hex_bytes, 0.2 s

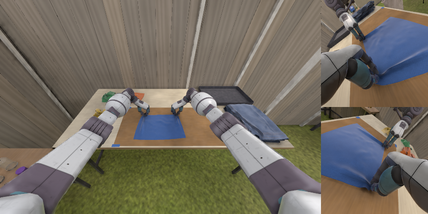R 147 729 710, -3 100 0, -100 -3 0, 0, tips 17 46 153, 26 61 154, 6 61 154. L -151 730 706, 1 100 0, -100 1 -1, 0, tips 23 -50 151, 30 -69 154, 7 -60 152. Base. Head 0 42. Camera 1552, 0 67 74, 100 0 0

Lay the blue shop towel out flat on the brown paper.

8067D3802800800800FFF7E465887680C9978687E893583F7F6829802800800800F2F7DD99687180D6A18517F16BD83E800800800800800
